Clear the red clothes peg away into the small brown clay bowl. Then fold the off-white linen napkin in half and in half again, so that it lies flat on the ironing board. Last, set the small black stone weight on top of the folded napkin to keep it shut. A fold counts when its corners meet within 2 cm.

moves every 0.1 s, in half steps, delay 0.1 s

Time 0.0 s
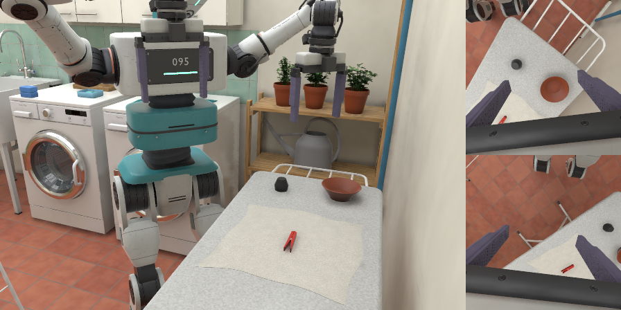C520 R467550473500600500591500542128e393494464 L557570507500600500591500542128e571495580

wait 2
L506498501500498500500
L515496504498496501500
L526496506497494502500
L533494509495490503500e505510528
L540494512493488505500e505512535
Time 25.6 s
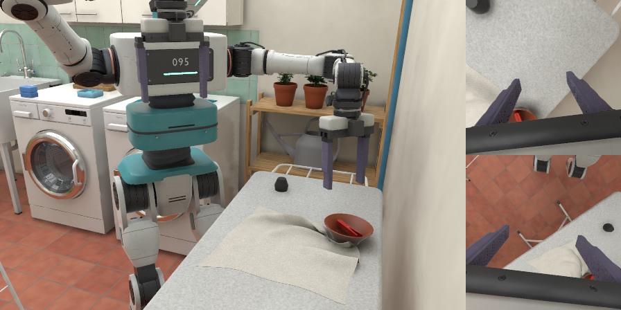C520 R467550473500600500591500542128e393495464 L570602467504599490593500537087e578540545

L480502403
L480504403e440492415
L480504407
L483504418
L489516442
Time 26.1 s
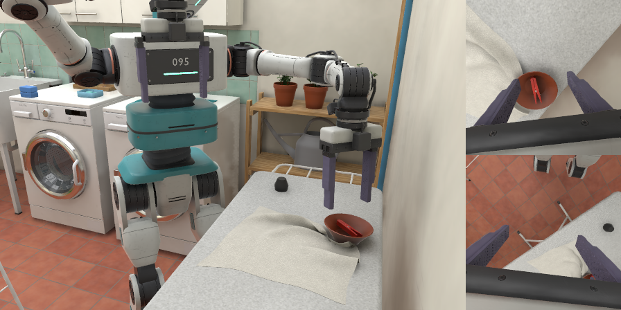C520 R467550473500600500591500542128e393495464 L564603441504599490593500537111e560539520

L496528466
L503536483
L504540492
L503540493
L502534496
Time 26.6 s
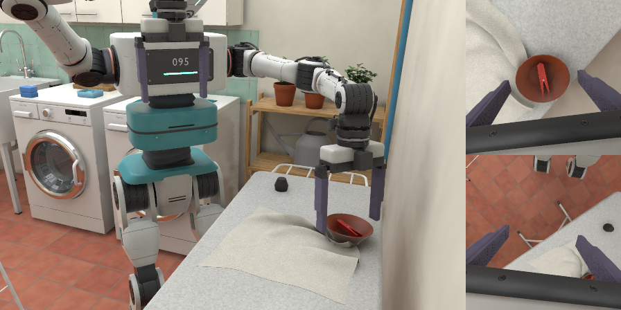C520 R467550473500600500591500542128e393495464 L564611434504599490593500537128e553544515

L502518499
L502504499
hold
hold
L500500500500500500494
hold
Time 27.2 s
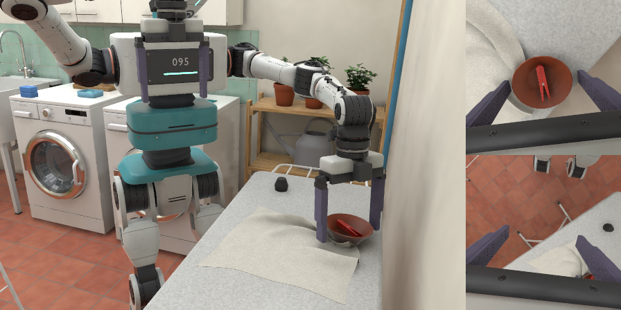C520 R467550473500600500591500542128e393495464 L564615433504599489593500537128e553545515

hold
hold
hold
L500500500500500500494
hold
L500500500500500500494
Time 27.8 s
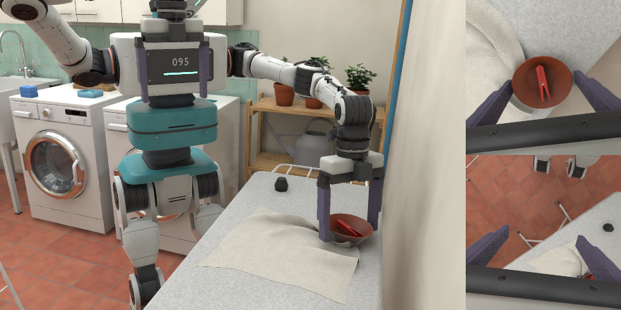C520 R467550473500600500591500542128e393495464 L564615433504599489593500537116e553545515

hold
L500500500500500500494
hold
L500500500500500500494
hold
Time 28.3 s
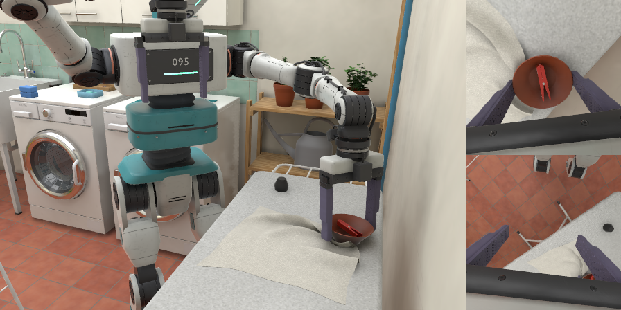C520 R467550473500600500591500542128e393495464 L564615433504599489593500537103e553545515

hold
hold
L500500500500500500504
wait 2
L499488503
L501478504499500498500
L501474502
L501476502498498501500
L500484500
